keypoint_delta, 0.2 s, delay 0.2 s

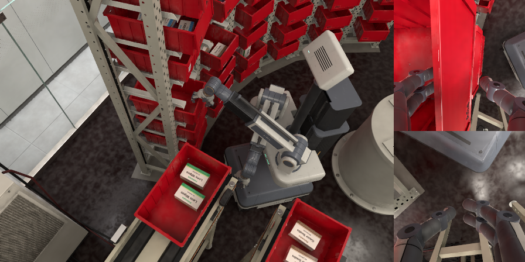R 260 1929 671, -13 99 1, 67 10 -73, 10, tips 0 -14 145, 12 13 146, -12 13 146. L 20 1539 1020, -24 95 20, 91 30 -30, 59, tips 0 38 145, 12 -38 146, -12 -38 147. Camera 2442, 0 88 48, 100 0 0

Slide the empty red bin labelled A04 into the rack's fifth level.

R500500500497500503503501497t500500500i500500500m500500500 L492522502511500496510507498t500500500i500500501m500500500
